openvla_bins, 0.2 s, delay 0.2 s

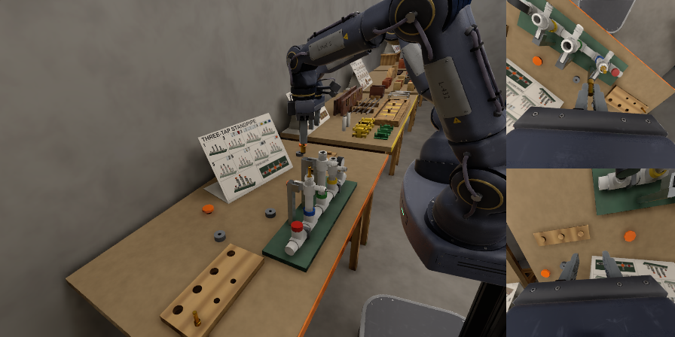R 271 -193 1187, 10 89 45, -60 41 -69, 44. L 150 -90 801, 8 89 45, -7 46 -89, 9. Base. Camera 628, -9 -89 -45

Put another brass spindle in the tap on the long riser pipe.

128 128 128 128 128 128 103 150 126 145 128 127 128 0 128 128 128
